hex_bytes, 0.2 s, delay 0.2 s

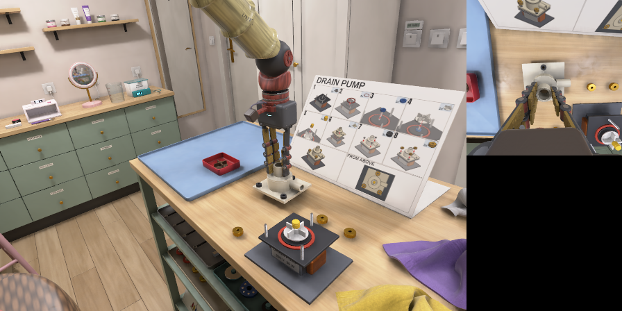R 83 374 712, 1 100 0, 65 0 -76, 30. Camera 466, -4 42 91, 99 11 0

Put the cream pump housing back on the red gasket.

6DB9566F5800800800D89
